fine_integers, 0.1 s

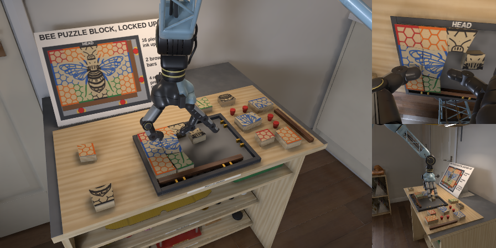R 741 -21 66, -6 11 -99, -31 -95 -8, 49, tips 0 -37 159, 30 125 157, 0 35 161, -30 125 157. Camera 263 371 591, 58 -54 -62, -68 -74 1
74145,-2138,6608,-30061,4794,1101,4931,0,-3720,15907,3034,12496,15679,0,3542,16132,-3034,12476,15692

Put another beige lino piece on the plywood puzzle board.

73513,-7051,6275,-30742,4909,490,4945,0,-3755,15932,3034,12463,15750,0,3572,16142,-3034,12547,15675
